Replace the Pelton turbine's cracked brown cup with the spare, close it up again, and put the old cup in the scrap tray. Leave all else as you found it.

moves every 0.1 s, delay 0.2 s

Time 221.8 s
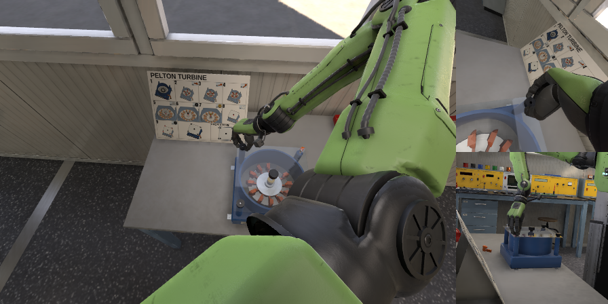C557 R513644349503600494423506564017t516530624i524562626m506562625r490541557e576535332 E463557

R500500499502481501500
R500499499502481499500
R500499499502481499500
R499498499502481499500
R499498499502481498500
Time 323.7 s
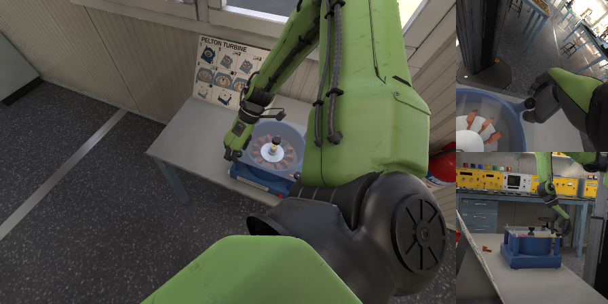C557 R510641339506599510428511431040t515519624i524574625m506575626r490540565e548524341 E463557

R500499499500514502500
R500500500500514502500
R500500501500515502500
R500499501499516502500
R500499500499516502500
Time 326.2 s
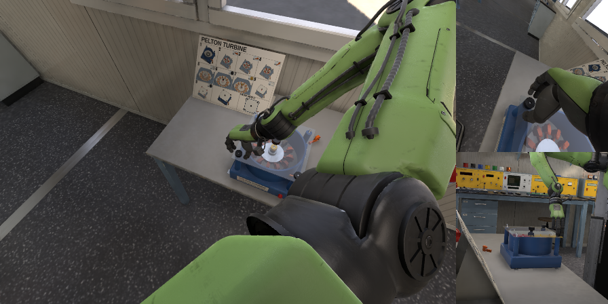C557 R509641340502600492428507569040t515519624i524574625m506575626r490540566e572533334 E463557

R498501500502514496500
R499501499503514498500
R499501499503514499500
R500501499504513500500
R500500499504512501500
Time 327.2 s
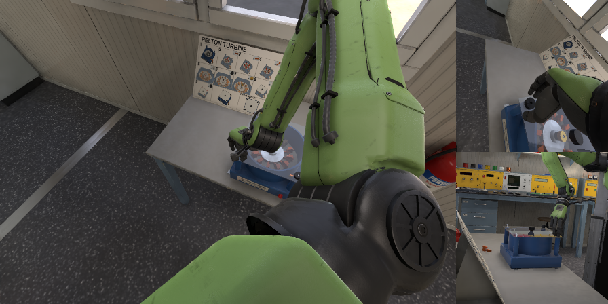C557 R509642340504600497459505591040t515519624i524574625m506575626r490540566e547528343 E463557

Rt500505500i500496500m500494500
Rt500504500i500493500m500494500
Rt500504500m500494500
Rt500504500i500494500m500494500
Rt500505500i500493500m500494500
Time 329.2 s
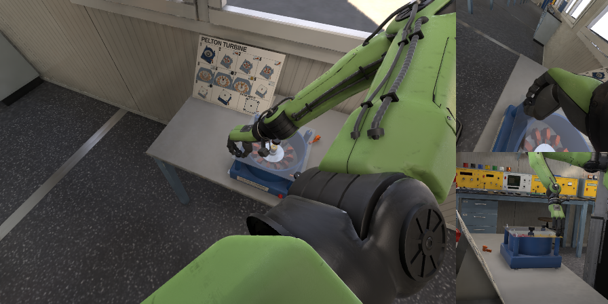C557 R509641340500600497414501551017t517531624i525563626m505562626r490541557e581538329 E463557

R499502499502482499500
R500502500500482500500i498488496r500501499
R501501500499482501500
R501500500499482501500
R501500500499482500500
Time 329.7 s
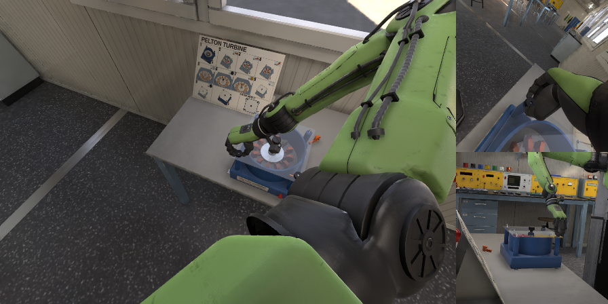C557 R509642340500600500402500521017t515530624i525562625m507562625r490543556e578536331 E463557

R501499500501483499500
R500499499502483498500
R500499499503483498500
R500499499503482497500t501518494
R499498499503482497500
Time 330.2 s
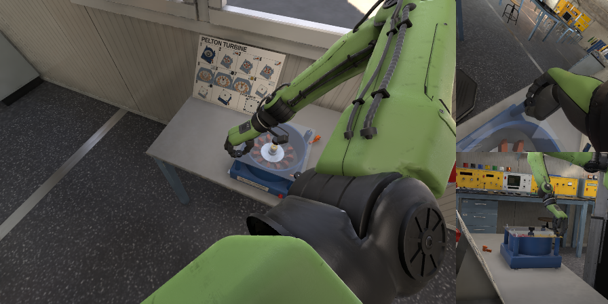C557 R510641339502600502401502489017t514531624i525562625m507563625r490543555e572532334 E463557

R499498499502483497500
R500499499502484498500
R500499499502484498500
R500499499501484498500
R500499499501484497500
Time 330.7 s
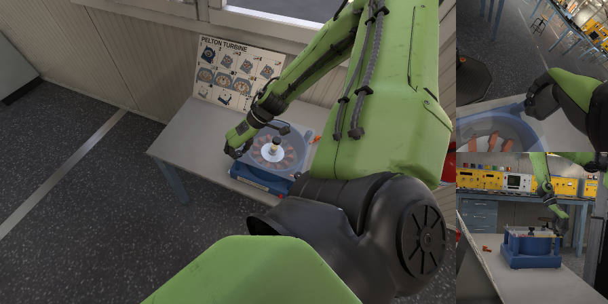C557 R510641339505600508409507459017t515530624i525562625m507563626r490543555e562527338 E463557

R500500499501485498500
R500500499500485498500t503518494m499488495
R500500499500486498500
R500500500499487498500
R500500500499487499500
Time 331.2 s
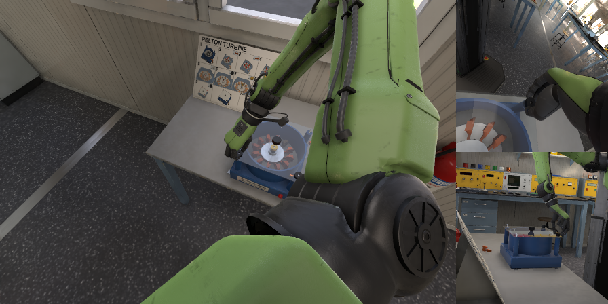C557 R511641339505599510424510436017t515530624i525562625m506563625r490543555e552525340 E463557

R500500500499490499500
hold
R500500500500499500500
hold
hold
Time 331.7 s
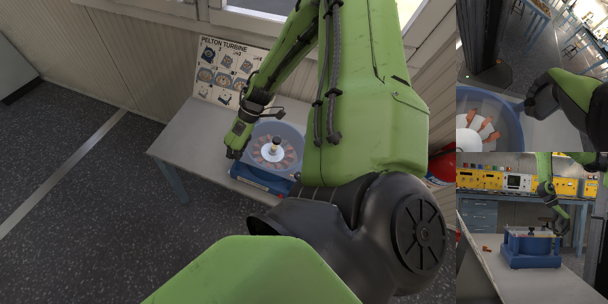C557 R511641339505599509434510426017t516530624i525562625m506562625r490543555e546524341 E463557

Rt501509498i498494499m500494498
Rt500499500i500499500m500499500
Rt500499500i500501500m500502500
Rt500498500i500503500m500503500
Rt500497500i500504500m500504500
Rt500492500i500509500m500509500r500499503
R500500499i500509499m500509499r500498506
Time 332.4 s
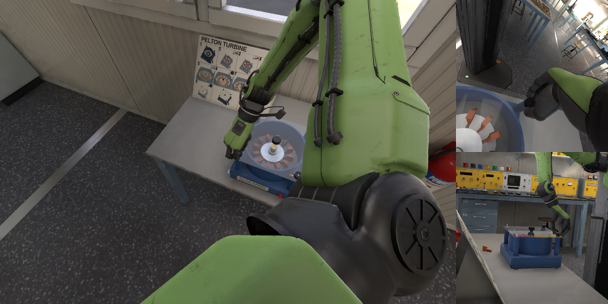C557 R510641340505599509434510426023t516528624i525565626m506565626r490543555e546524342 E463557

Rr500497506
Ri499502500m500502500r500499506
Rr500500505
R500500500501503500500
R500499500501508500500r500500502
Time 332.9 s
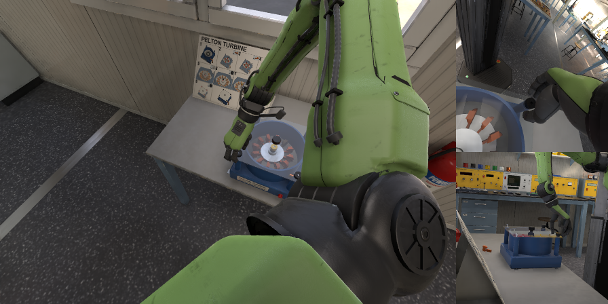C557 R510641339505599509434510426039t515520624i524574625m506574625r490540564e546524342 E463557

R500499500501512500500
R500499500501513501500
R500500500500514501500
R500500500500514502500
R500500500500515502500
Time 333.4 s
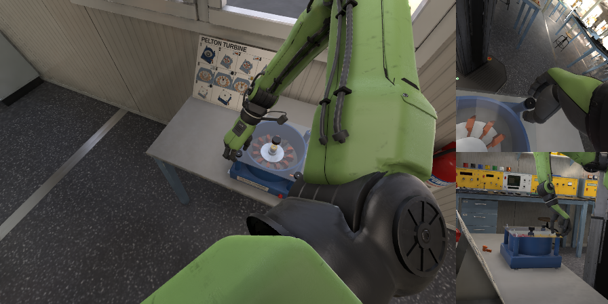C557 R510641339506599509420511441039t515520624i524574625m506574625r490540566e553525340 E463557

R500500500499515502500
R500499500499516502500
R499499500499516503500
R500500501498516503500
R501501500498517502500
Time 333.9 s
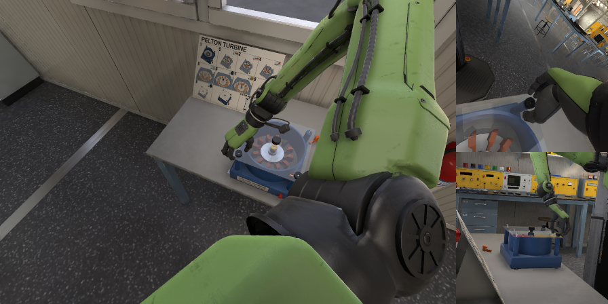C557 R510641339504600507406507466039t515520624i524574625m506574625r490540566e564528337 E463557

R500501501497517502500
R500501500497517503500
R500501500497517503500
R500501500498518502500
R499501501499518501500
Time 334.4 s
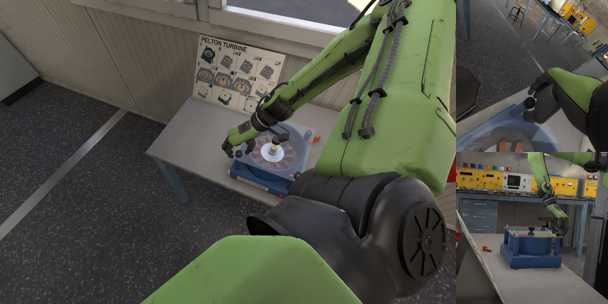C557 R510642339501600501400501496039t515520624i524574625m506574625r490540566e574533333 E463557

R499501500500517501500
R499501500500517500500
R500500500501518499500
R500499500501518499500
R500498499500517500500
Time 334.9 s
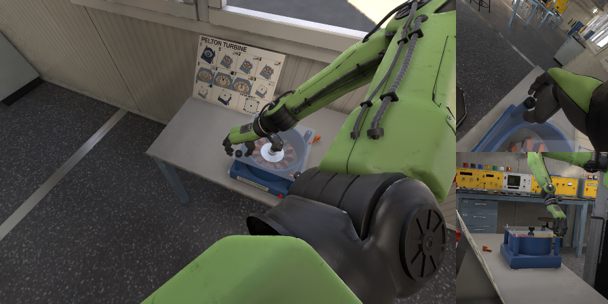C557 R509642340500600500404500529039t515520624i524574625m506574625r490540566e579536330 E463557

R500498500498517501500
R500498501496517501500
R499498500495517499500
R499499500495516497500
R499500500497516496500
